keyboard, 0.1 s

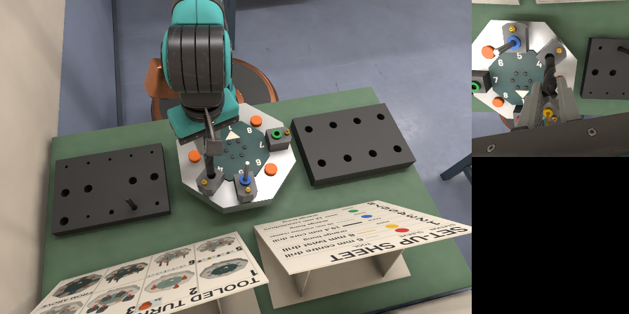R -43 527 307, 0 100 0, -89 0 -46, 19. Camera 777, 2 88 47, 100 -3 0

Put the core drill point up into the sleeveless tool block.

> x19
